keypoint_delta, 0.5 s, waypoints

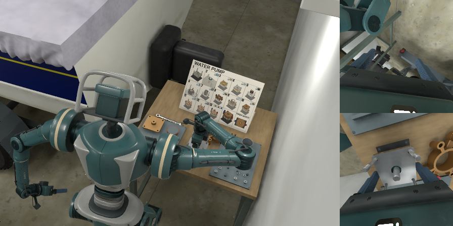R 225 1410 1116, 0 100 0, 37 0 93, 99. L -522 1726 1025, 61 64 46, -79 46 41, 110. Base. Camera 2283, 4 72 69, 100 -6 0

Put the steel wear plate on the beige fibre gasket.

R499501500497499489504500509 B500500500
